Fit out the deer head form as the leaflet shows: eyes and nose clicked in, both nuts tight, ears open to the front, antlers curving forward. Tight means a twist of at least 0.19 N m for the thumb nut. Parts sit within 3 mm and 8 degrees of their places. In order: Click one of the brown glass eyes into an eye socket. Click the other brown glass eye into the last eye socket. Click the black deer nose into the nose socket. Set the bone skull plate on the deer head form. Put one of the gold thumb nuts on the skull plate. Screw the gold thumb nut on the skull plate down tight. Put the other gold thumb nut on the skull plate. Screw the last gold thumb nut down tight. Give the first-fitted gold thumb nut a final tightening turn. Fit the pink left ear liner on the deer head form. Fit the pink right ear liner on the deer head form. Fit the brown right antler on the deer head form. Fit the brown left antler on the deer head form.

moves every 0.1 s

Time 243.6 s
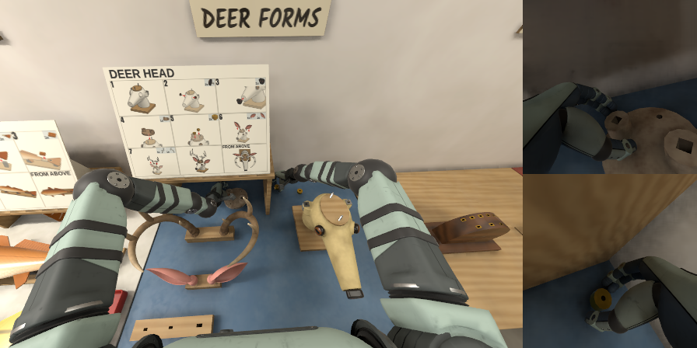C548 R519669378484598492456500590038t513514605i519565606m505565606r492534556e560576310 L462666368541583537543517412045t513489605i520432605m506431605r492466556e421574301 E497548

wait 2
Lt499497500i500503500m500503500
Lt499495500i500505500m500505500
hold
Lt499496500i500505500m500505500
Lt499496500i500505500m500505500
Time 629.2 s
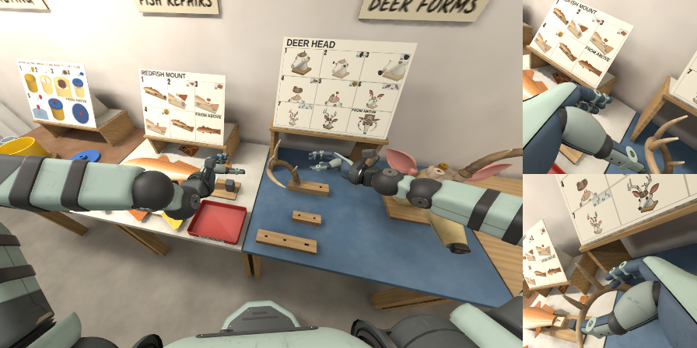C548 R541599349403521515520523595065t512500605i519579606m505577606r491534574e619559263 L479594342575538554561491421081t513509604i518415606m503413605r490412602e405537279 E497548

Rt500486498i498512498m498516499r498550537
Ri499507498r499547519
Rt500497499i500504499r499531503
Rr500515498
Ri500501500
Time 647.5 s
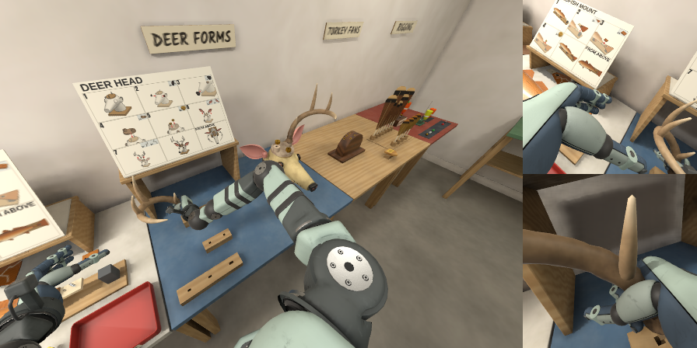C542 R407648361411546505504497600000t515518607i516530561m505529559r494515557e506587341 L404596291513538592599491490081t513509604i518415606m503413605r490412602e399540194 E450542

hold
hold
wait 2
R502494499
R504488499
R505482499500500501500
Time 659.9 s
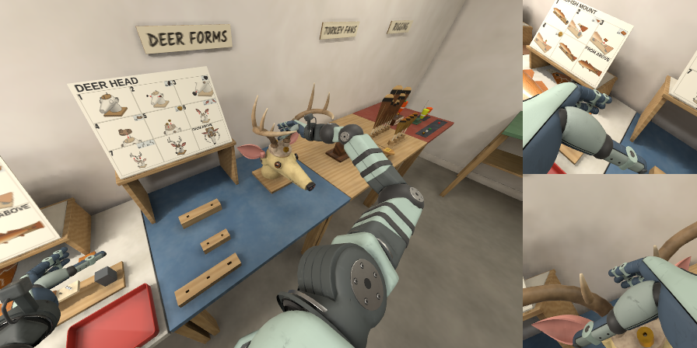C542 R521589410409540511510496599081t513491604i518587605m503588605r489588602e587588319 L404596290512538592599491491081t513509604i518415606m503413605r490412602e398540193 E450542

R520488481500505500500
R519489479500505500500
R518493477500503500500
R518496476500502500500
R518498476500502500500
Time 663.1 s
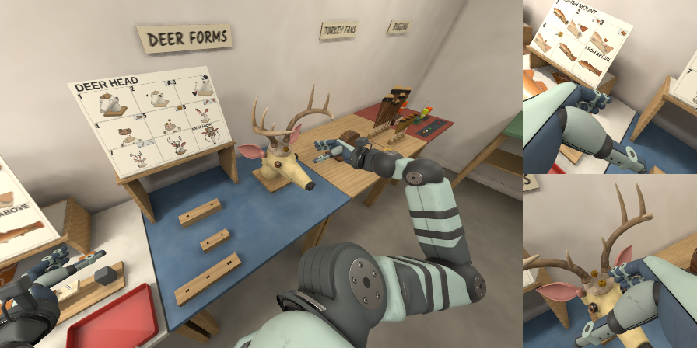C542 R547586371412540525525496597081t513491604i518587605m503588605r489588602e599604281 L403595291512538592599491491081t513509604i518415606m503413605r490412602e398540194 E450542

done
